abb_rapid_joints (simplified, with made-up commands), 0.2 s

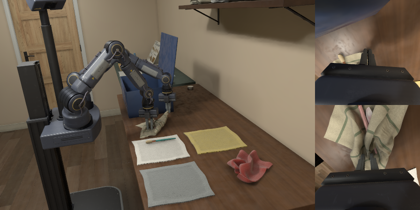R joints -31 58 -26 99 5 31 -57, 465 -88 21, 0 1 -100, 92 -38 0, 14. L joints -17 71 -13 56 -8 58 84, 623 70 47, 0 -1 -100, 92 -40 1, 2. Torso joints 545. Base. Camera 247 -1635 711, 17 93 -33, 98 -20 -8
T_ROB_R: MoveAbsJ [-31.1,58.3,-25.7,99.4,5.5,30.6,-56.6], v10, fine, tool0;
T_ROB_R: g_MoveTo 14.4;
T_ROB_L: MoveAbsJ [-17.5,70.6,-13.1,55.8,-8.2,58.3,83.5], v10, fine, tool0;
T_ROB_L: g_MoveTo 2.2;
Set_torso [544.9];
Set_base [0.0,0.0,0.0];

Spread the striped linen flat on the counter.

T_ROB_R: MoveAbsJ [-30.8,58.6,-25.6,99.3,5.5,30.4,-56.6], v10, fine, tool0;
T_ROB_R: g_MoveTo 8.3;
T_ROB_L: g_MoveTo 1.9;
